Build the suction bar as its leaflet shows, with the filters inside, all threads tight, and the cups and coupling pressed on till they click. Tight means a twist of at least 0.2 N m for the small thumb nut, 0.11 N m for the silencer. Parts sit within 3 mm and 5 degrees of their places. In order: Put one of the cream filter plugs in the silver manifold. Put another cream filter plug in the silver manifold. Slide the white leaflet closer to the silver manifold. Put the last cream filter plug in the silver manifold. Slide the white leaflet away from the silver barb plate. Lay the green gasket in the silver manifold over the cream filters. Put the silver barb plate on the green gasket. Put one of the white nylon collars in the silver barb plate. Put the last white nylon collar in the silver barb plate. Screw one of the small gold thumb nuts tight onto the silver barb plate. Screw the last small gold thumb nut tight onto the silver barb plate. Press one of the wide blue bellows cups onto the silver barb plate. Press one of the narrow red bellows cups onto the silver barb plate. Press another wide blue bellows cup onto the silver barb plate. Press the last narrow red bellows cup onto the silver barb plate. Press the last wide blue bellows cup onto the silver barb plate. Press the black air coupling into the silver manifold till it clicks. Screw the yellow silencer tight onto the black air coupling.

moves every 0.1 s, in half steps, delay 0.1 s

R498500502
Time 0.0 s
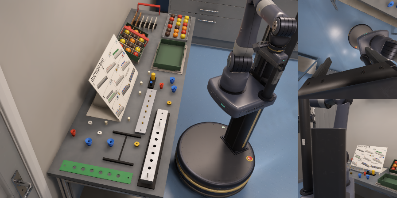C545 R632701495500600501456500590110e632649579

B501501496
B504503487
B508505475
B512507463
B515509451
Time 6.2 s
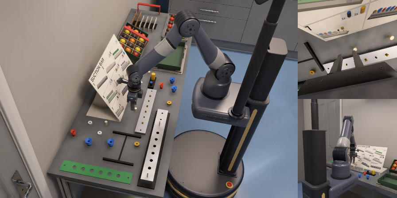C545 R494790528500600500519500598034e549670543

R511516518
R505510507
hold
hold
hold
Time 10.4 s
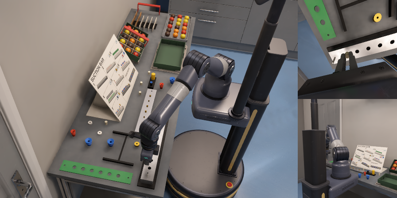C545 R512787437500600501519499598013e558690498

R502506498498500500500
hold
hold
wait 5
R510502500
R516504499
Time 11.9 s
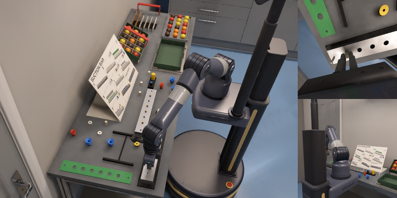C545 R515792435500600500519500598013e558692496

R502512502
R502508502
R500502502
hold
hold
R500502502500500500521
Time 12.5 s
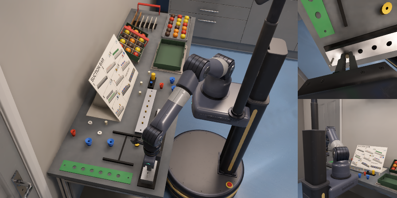C545 R515794435500600500519500598013e558694495

hold
hold
hold
hold
hold
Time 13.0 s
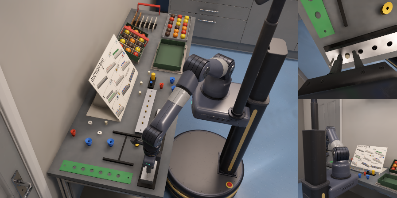C545 R515795435500600500519500598033e558694495

R502488502
R500474502
R490460514502490500500
R474456537504478497500
R454460556505468495500
R442472570507462495500
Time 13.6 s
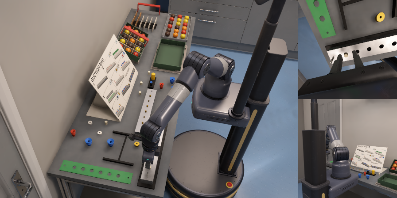C545 R512788439501600501511498599034e558690498

R436482577507460495500
R435488584507460495500
R433492584509460492500
R432494582509460492500
R434500582507460493500
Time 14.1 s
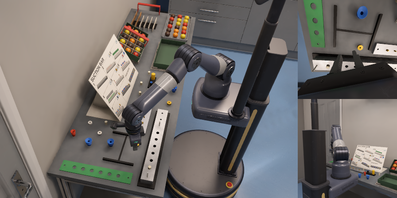C545 R495783459505599509474493596034e548690507

R435502584505458491500
R435504584507458491500
R436506581507460491500
R436510581506460489500
R436512583504460489500
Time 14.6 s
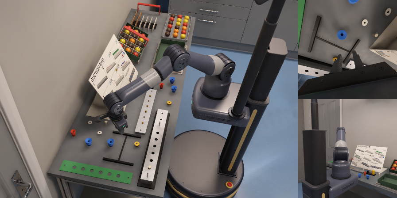C545 R476784481509598517439492579034e537697515

R438518583504460489500
R440524583504460487500
R453530570504466489500
R470528550503474491500
R484522529503484495500
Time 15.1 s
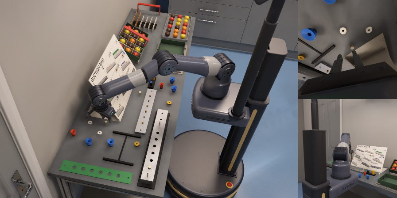C545 R459790503513596524414498551034e526711523

R496514515502492498500
hold
R502500502
hold
hold
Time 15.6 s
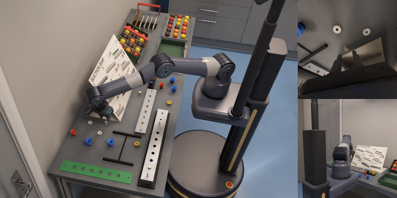C545 R457794507513596526410500544034e524715524

hold
R504514501
R507530503500498502500
R505530505
R505520505
R503512506
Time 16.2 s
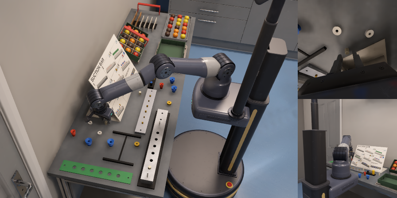C545 R458799507513596527410500543034e524716524

R503506504
R502502502
hold
hold
hold
R502498502500500500473
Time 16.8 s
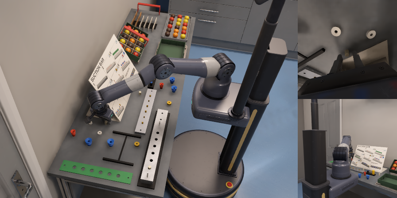C545 R458801507512596527410500543034e524717524

hold
hold
hold
hold
hold
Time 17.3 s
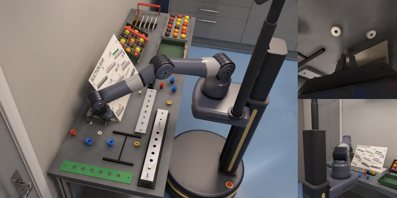C545 R458801507513596527410500543013e524717524

R505486495
R510468486
R523454466
R544452444
R559456428
R565464425
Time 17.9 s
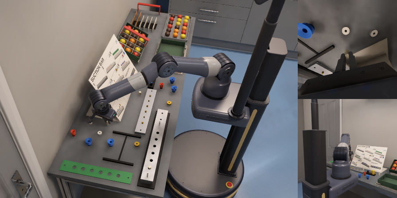C545 R463793500512596527410499543013e528710521

R568470422
R568474422
R570478422
R571482424
R571482424498502498500
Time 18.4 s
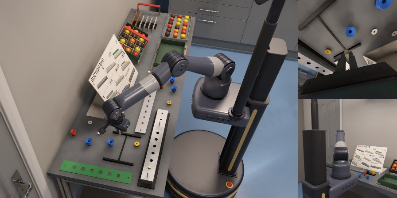C545 R481785478512595527410499543013e538701510

R572486421
R572488421
R574492421
R573498425
R575506427
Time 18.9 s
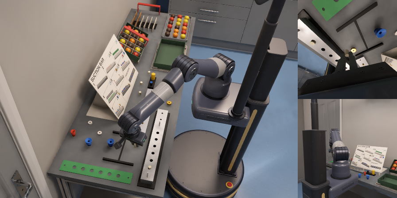C545 R500782457513596526410500544013e548699500

R567512439
R548520458
R527520479
R511514494
R504506501
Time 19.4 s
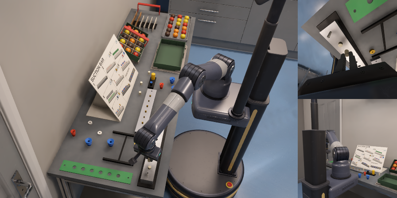C545 R515786442513596527410500544013e555703492

hold
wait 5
R500500502
hold
hold
hold
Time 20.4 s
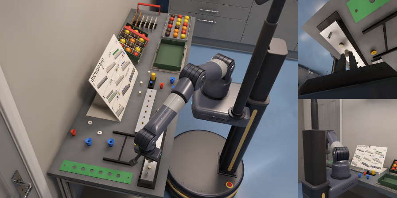C545 R515787442513596526410500544013e555703492

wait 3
R506498511
R511500520
R512504522
R509510521
R506516513
R503518506
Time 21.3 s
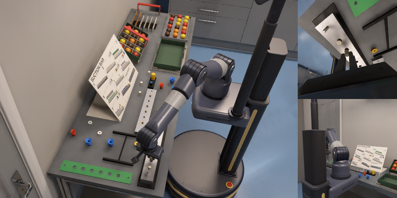C545 R517789446513596526410500544013e556699494

R502520502
R502516502
R502508502
hold
hold
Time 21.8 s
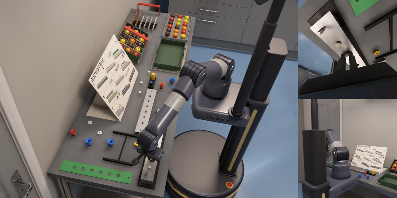C545 R518793447513596526410500544013e555700493

R500498502500500500521
hold
hold
hold
R502496500
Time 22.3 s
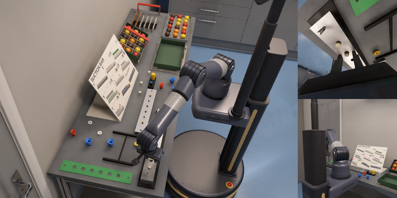C545 R517793447513596526410500544034e555700493

R500482498
R498466502
R493454530499508504500
R488454563497514507500
R484462592495518507500
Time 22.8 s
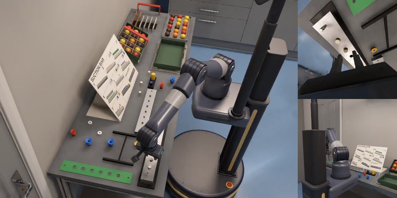C545 R517787449513596526411499546034e556696495

R486476604495518507500
R487484607495518507500
R485488610495520509500
R485492610497520509500
R487494609497518507500
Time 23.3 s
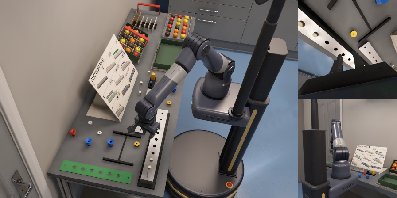C545 R512781476510598519421496561034e557676514

R487496609495518505500
R488498611495518507500
R488500611495520507500
R487502609495520507500
R486504612495520505500
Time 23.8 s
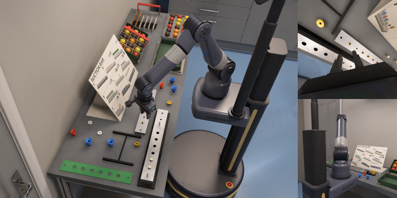C545 R508781506507599513434495575034e559666531

R487506609497518505500
R487510609497518505500
R487512609495520505500
R487514609495520505500
R489516609495520505500
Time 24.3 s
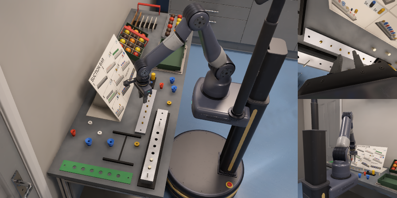C545 R504783536504600506449497586034e558663547

R489524607495520505500
R488530603495518505500
R490532577497514505500
R496532549498510502500
R498522523500506502500
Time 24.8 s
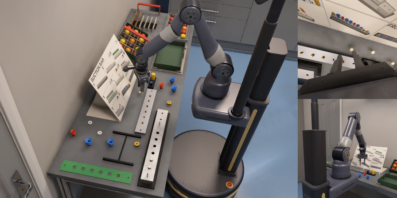C545 R501791563501600500465500594034e553665561

R499512508
R500502502500502500500
R502500500
hold
hold
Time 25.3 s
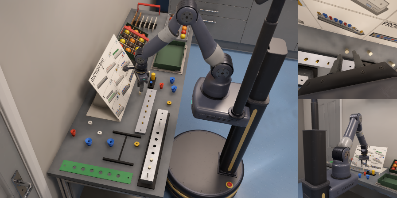C545 R500794566500600500468500595034e550667563

hold
hold
hold
R504500499
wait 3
R500516500
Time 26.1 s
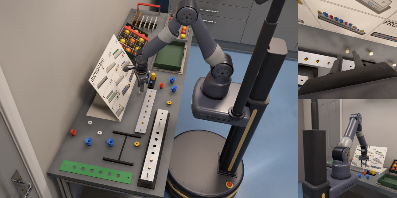C545 R501794565500600500468500595034e551667562

R500532500500498502500
R502534500
R502524500
R502514500
R502506500
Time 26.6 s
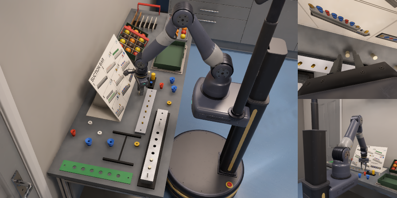C545 R501801565500600500467500594034e546671563

R502502502
hold
hold
hold
R502500500498500500473
hold
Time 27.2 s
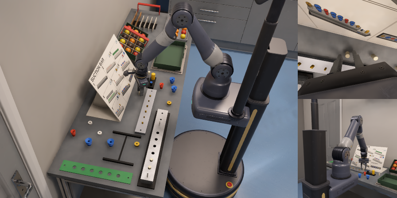C545 R501802565500600500467500594034e546671563

hold
hold
hold
hold
R501486496
R504466485
